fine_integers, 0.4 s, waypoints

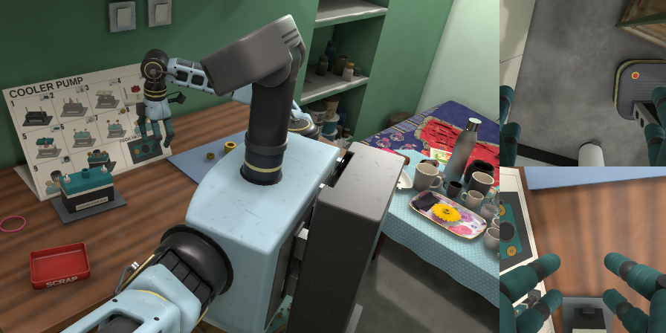R 505 -344 140, 0 -1 -100, -90 43 0, 36, tips 18 -26 131, 19 26 131, -19 26 131, -19 -27 131. L 338 471 221, 0 0 -100, 0 -100 0, 112, tips 19 66 131, 19 -66 131, -19 -66 131, -19 66 131. Base. Camera -160 576 811, 32 -78 -55, -89 -44 11
50512,-34356,13957,16707,-26568,103,3599,1827,-2627,13082,1857,2591,13106,-1857,2616,13091,-1857,-2657,13110,33759,47099,22090,31411,-16,-24,11170,1858,6611,13104,1857,-6615,13101,-1857,-6615,13101,-1857,6615,13101,0,0,0

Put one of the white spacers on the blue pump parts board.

54878,-23315,14909,16384,-26761,57,3578,1822,-2550,13069,1857,2598,13100,-1857,2615,13085,-1857,-2708,13155,33743,47145,22077,31390,-14,-27,11170,1858,6612,13103,1857,-6616,13100,-1857,-6616,13100,-1857,6616,13100,7,4,4
